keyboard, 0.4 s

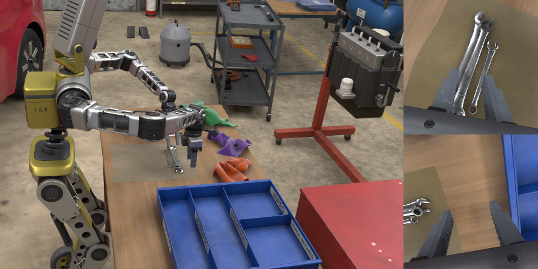R 34 998 1568, 0 100 0, 24 0 -97, 50. L -48 1061 1798, 19 84 -51, -93 -2 -37, 31. Base. Camera 1130, 4 49 87, 100 -7 0

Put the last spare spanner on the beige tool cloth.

L> a6 r1 w28 i3 q13 j5
